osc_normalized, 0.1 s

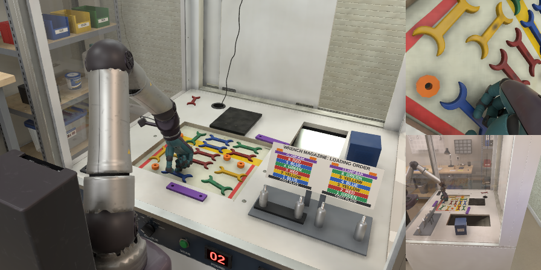R 492 112 -8, -50 -21 -84, 86 -8 -50, 8, tips 17 28 106, 19 60 105, 6 43 74, -10 40 66, -22 39 59. Base. Camera -337 -417 693, 78 40 -49, 46 -89 1

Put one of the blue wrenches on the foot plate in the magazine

[0.011, 0.002, 0.017, -0.003, -0.026, 0.000, 0.75, 0.000, 0.000, 0.000, -0.002, 0.008, 0.005, 0.000, 0.000, 0.000, 0.000, 0.000, 0.000, 0.000, 0.000, 0.000, 0.000, 0.000, 0.000]
